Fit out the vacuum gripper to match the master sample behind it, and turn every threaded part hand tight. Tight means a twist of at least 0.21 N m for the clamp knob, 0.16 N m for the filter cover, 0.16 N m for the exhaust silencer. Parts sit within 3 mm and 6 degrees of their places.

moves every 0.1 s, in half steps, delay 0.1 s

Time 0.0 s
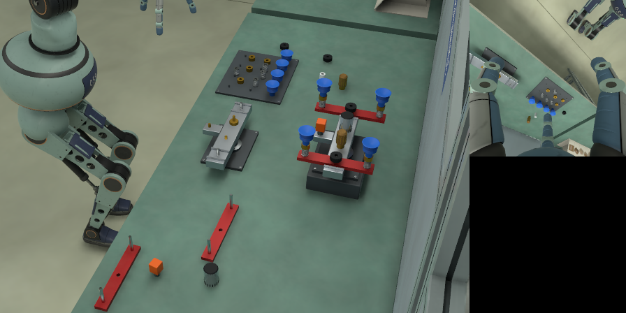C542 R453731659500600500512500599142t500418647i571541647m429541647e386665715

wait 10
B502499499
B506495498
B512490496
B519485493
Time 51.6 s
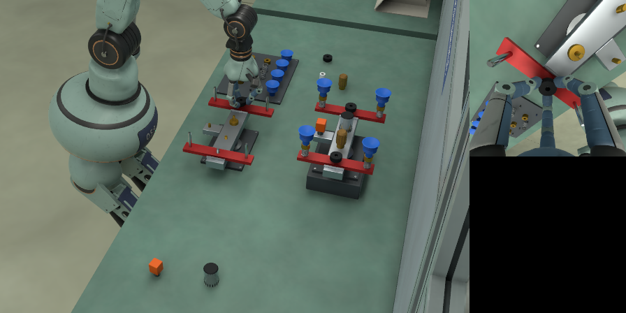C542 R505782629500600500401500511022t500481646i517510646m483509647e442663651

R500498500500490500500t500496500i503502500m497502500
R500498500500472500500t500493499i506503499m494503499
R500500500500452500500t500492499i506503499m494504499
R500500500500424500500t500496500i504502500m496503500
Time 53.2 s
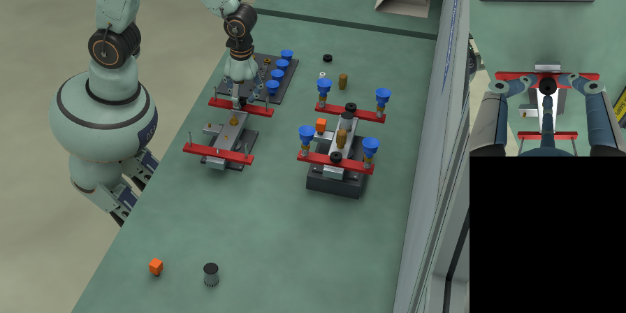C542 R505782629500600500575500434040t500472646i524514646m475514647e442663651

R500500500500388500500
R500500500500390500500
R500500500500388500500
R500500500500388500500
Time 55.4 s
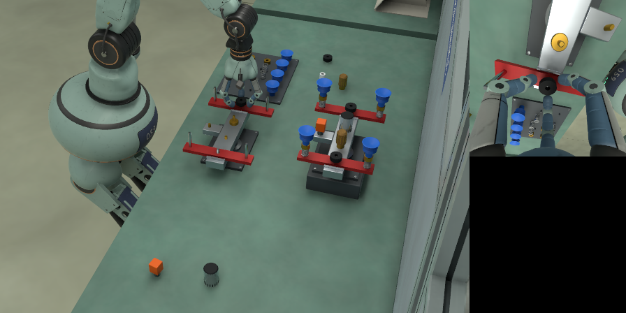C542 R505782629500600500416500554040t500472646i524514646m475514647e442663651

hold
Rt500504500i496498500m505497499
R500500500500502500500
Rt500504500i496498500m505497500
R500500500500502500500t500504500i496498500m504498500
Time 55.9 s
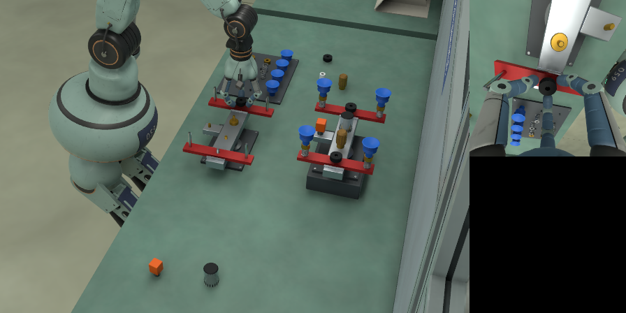C542 R505782629500600500416500555033t500475646i521512646m479512646e442663651

R500500500500504500500t500504500i496498500m504498500
R500500500500506500500t500504500i496498500m504498500
R500500500500514500500t500499500i496497500m500499500
R500500500500530500500t500508497i490494495m511494495
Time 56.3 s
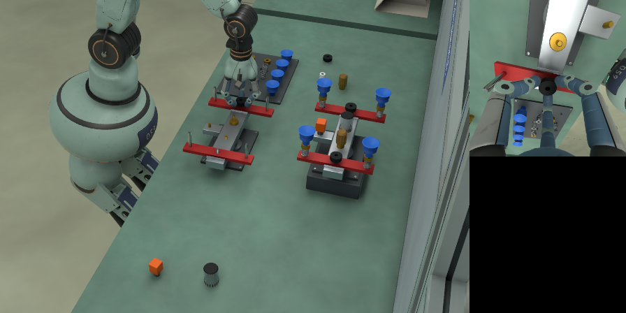C542 R505782629500600500420500560026t500478647i518510647m482511647e442663651

R500500500500564500500t500517492i479488487m521487487
R500500500500598500500t500521489i475487483m525484483
R500500500500612500500t500521489i474487483m525484483
R500500500499614502500t500522488i472486481m527482481
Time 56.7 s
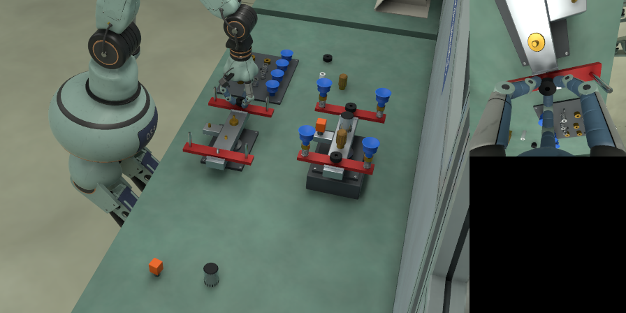C542 R505782629500600500462500593022t500480646i517509646m484510646e442663651

R500500500499614502500m527482480
R500500500500614500500
R500498500500616500500
R500500500500616500500
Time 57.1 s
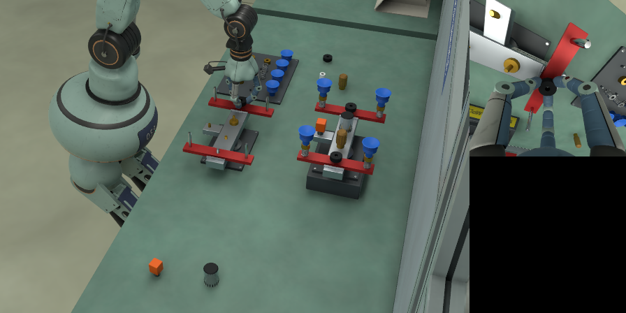C542 R505783629500600500546500589022t500481646i517509646m484510646e442663651

R500500500500616500500
R500498500500616500500
R498500499500614500500
R498500499500614500500
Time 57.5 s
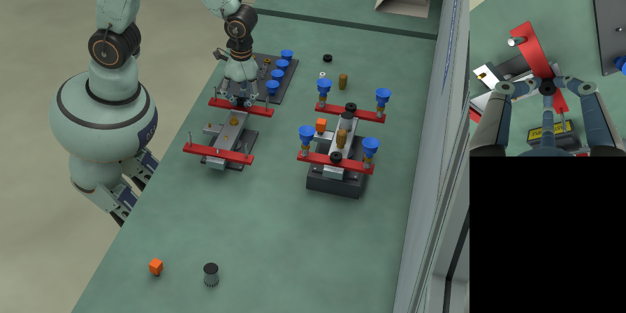C542 R505783629500600500600500510022t500481645i517509646m484510646e442663651

R498500499500614500500i471487481
R500500500500614500500
R499498502500614500500
R498498499500616500500
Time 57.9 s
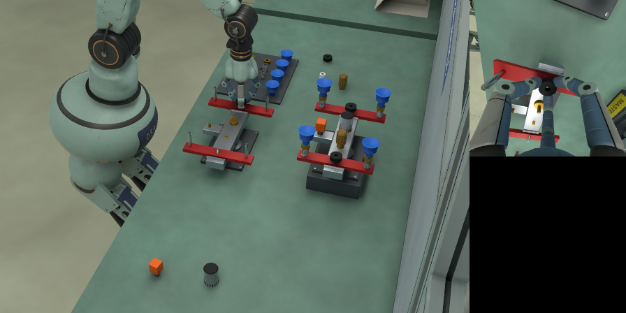C542 R505783629500600500578500438022t500481645i516509646m483510646e442663651

R498500499500612500500
R497500501500612500500
R498498499500614500500
R500498500500616500500m526481481
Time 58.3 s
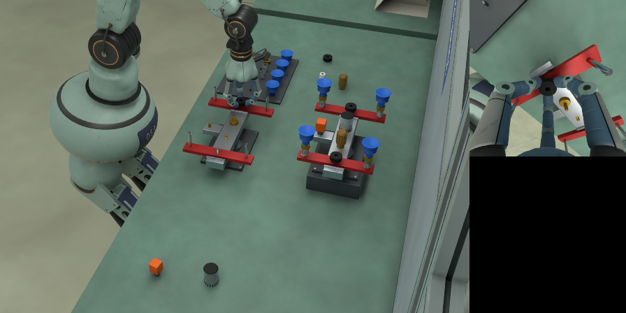C542 R505783629500600500492500400022t500481646i516509646m484510646e442663651

R499500502500614500500
R500498500500614500500
R500498500500614500500
R499500502500616500500
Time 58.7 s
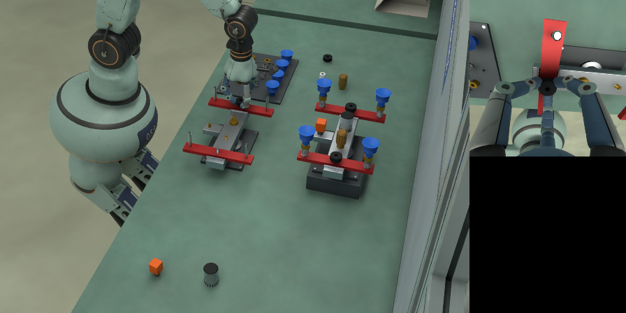C542 R505783629500600500418500443022t500481645i516510646m483510646e442663651

R499498502500614500500
R499498502500606500500
R499500502500566500500
hold
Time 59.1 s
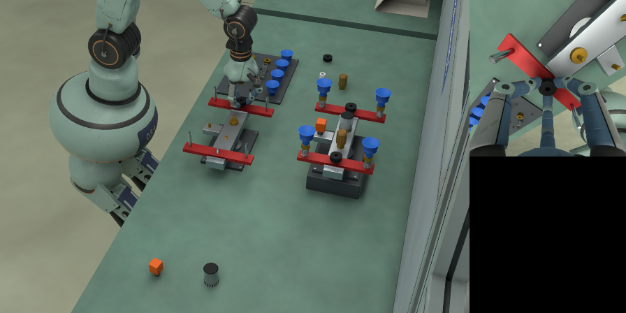C542 R505783629500600500400500508022t500481646i516510646m483510646e442663651

hold
R500498500499500502500
hold
hold
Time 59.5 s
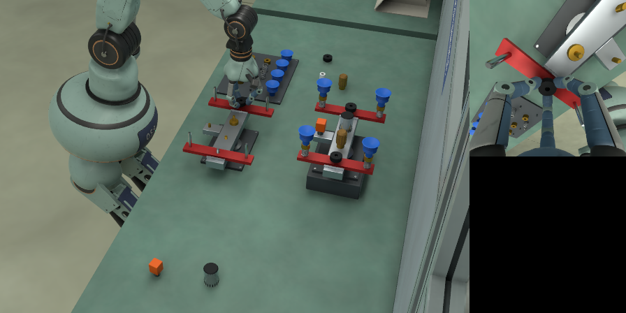C542 R505783629500600500401500512022t500481646i516510646m483509646e443663651

hold
hold
R499498502
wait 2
Rt500511495i485492492m515491492
R499498502500498500500t500501500i499500500m501500500
R499498502500494500500t500498500i502501500m498501500
R502498501500490500500t500496500i503502500m497502500
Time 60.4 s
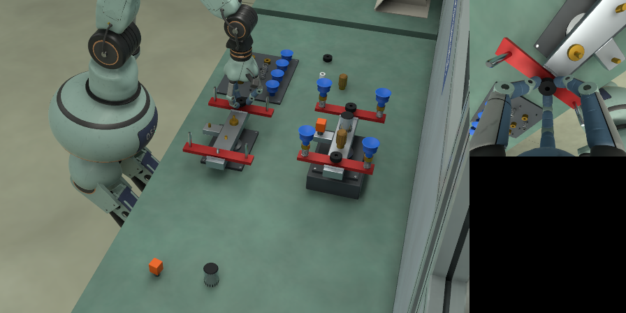C542 R505783629500600500401500511025t500479646i517510646m482510646e442663651

R502498501500474500500t500494500i506504500m495503500
R500500500500452500500t500494500i506504500m495503500
R500500500500422500500t500496500i505502500
R500500500500398500500t500499500i502501500
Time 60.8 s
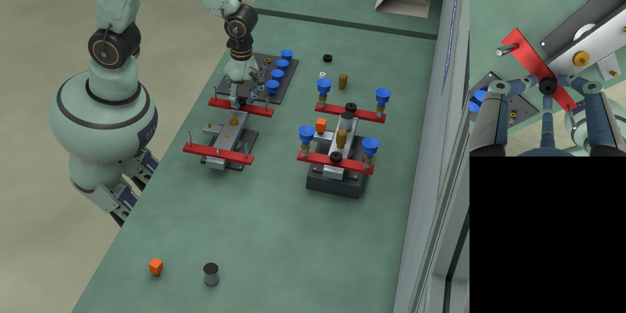C542 R505782629500600500404500473038t500472646i524514646m477513646e442663651

R500500500501390498500
R500500500500390500500
R500500500500388500500
R500500500500388500500
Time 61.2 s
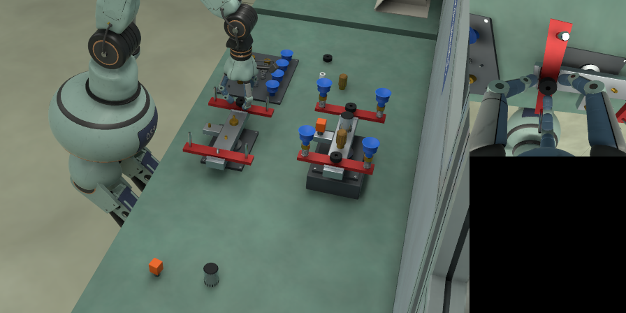C542 R505782629500600500448500415039t500472646i524514646m476514646e442663651

R500500500500388500500
R500500500502390501500
R500500500502390501500
R500500500500388500500
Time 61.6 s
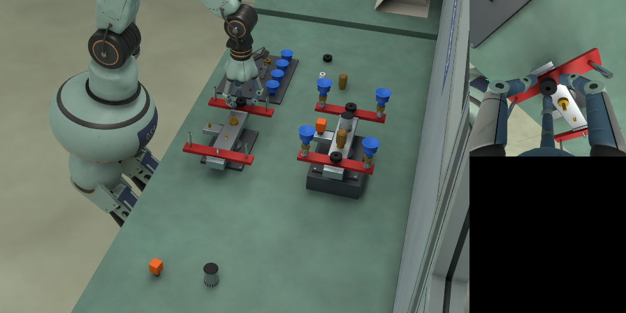C542 R505782629500600500540500408039t500472646i524514646m476514646e442663651

R500500500500386500500
R500500500500388500500
R500500500500390500500
R500500500500388500500
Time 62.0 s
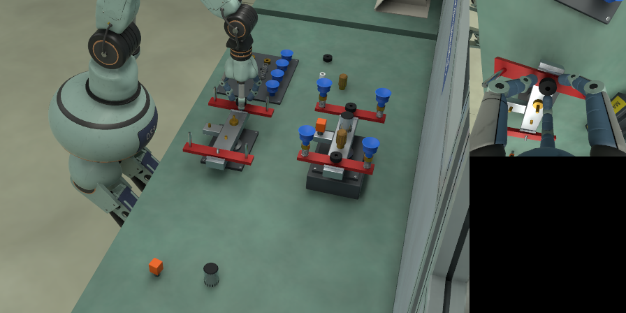C542 R505782629500600500596500471039t500472646i524514646m476514646e442663651

R500500500500388500500
R500500500500386500500
R500500500500386500500
R500500500500388500500
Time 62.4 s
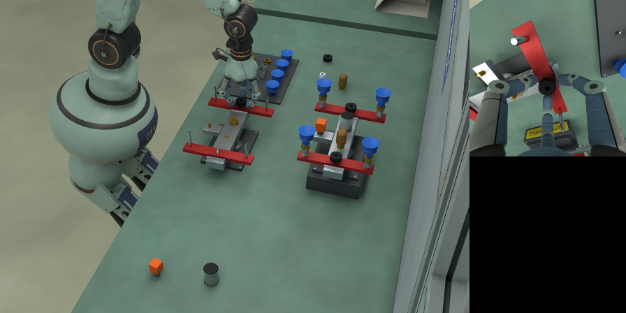C542 R505782629500600500584500554039t500472646i524514646m476514646e442663651

R500500500500388500500
R500500500500388500500
R500500500500386500500
R500500500500388500500
